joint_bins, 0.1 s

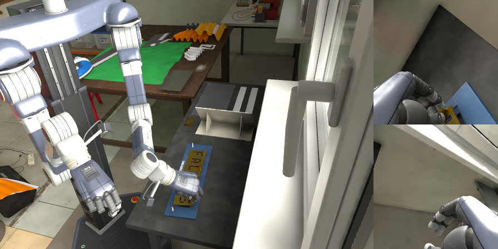R joints 5 15 3 125 -1 -101 0, 439 -244 966, 4 -1 -100, 99 -14 4, 20, tips 15 29 124, 23 65 125, 7 65 125, -10 40 66, -22 39 60. L joints -41 26 -1 63 -44 -89 60, 481 38 760, -10 34 -93, -91 -40 -5, 0, tips 14 -40 125, 23 -55 126, 6 -54 126, -11 -43 56, -22 -42 51. Torso joints 599. Base. Camera 955 -507 1579, -53 62 -57, 79 61 -7

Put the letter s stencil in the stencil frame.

128 128 128 128 128 128 128 55 128 128 128 128 128 128 128 128 128 128 128 128 128 128 128 128 128 128 127 128 129 129 0 128 128 128 128 128 128 128 128 128 128 128 128 128 128 128 128 128 128 128
